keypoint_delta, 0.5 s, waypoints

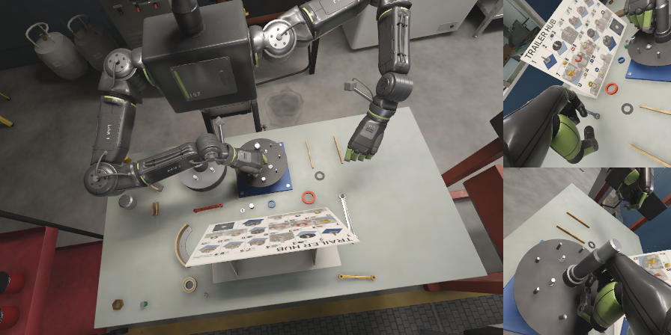R -83 816 358, 2 100 3, 100 -2 0, 2, tips 18 34 107, 18 57 108, 6 45 62, -10 42 56, -22 42 51. L 230 746 362, 1 100 0, 54 0 84, 8, tips 18 -30 106, 18 -63 108, 7 -43 74, -10 -40 66, -22 -39 60. Base. Camera 1761, -10 91 40, 99 11 0

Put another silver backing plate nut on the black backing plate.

R488513496505501501496501501t500506497i501493496m500500500r500500500l501499500 L500500500498500496503500504t500500500i500501500m500500500r500500500l501500499 B500500500
